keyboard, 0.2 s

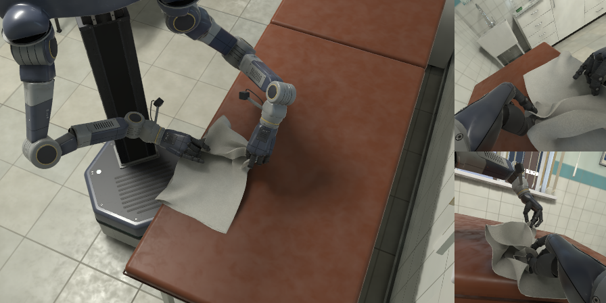R -83 1355 963, 68 73 9, 63 -53 -57, 0, tips 21 62 116, 20 77 125, 5 39 121, -12 51 120, -28 103 103. L 80 1290 882, -13 99 5, 37 0 93, 5, tips 12 -37 122, 21 -48 125, 4 -65 124, -13 -49 122, -27 -49 109. Camera 2073, 0 82 57, 100 0 0

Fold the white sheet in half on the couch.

R> d8 r1 s2 e1 L> d7 s2 x5
